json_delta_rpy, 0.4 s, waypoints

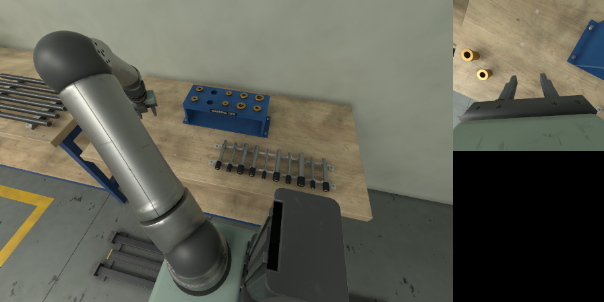R 429 -471 124, 13 -23 -96, -85 -52 0, 49. Base. Camera -50 78 728, 14 -58 -80, -97 -24 0

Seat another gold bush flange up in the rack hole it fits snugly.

{"arm": {"position": {"x": 127.1, "y": 67.8, "z": -48.5}, "rotation": {"roll": 0.2, "pitch": 0.0, "yaw": 5.5}}}
